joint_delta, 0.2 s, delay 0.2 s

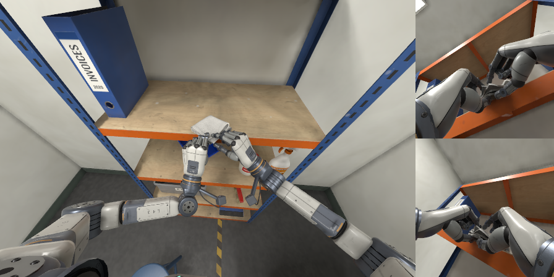R joints 20 43 -50 105 -158 -32 -157, 432 5 1311, 52 83 -20, 11 17 98, 14, tips 15 26 125, 15 67 126, 6 44 74, -10 40 66, -21 39 59. L joints 28 35 -80 108 -95 -77 114, 448 38 1308, 99 -16 -4, -5 -2 -100, 0, tips 18 -35 123, 16 -57 125, 7 -45 63, -10 -43 56, -22 -42 51. Torso joints 876. Camera 119 7 1666, 67 6 -74, 8 -100 0

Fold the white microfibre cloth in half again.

R492500503510501505494486t500508500i501488500m500500500r500500500l500500500 L500500500500500500500499t498489497i502512496m500500500r500500500l500500500
